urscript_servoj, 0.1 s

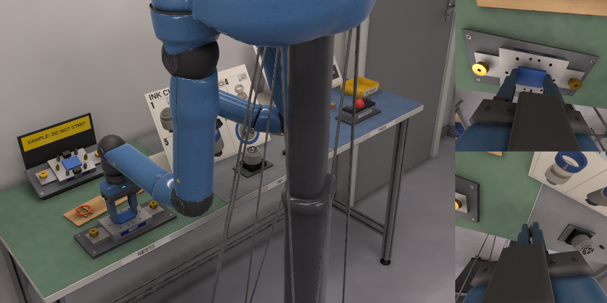R joints -6 -22 132 0 -110 5, 290 -195 117, 0 0 -100, 1 -100 0, 10. L joints -23 0 100 0 -100 -8, 408 78 52, 0 0 -100, -50 -86 0, 55. Torso joints 834. Base. Camera -364 1127 968, 33 -80 -50, -93 -35 -5
servoj([-0.0975, -0.3811, 2.2999, 0.0003, -1.9184, 0.0925]) # right
rq_move(227) # right
servoj([-0.3946, 0.0002, 1.7492, 0.0013, -1.7502, -0.1320]) # left
rq_move(107) # left
set_torso([0.834])
set_base([0.000, 0.000, 0.0000])

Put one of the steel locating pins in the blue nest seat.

servoj([-0.0978, -0.3797, 2.2988, 0.0005, -1.9189, 0.0928]) # right
rq_move(254) # right
servoj([-0.3946, 0.0013, 1.7447, 0.0012, -1.7477, -0.1316]) # left
rq_move(66) # left
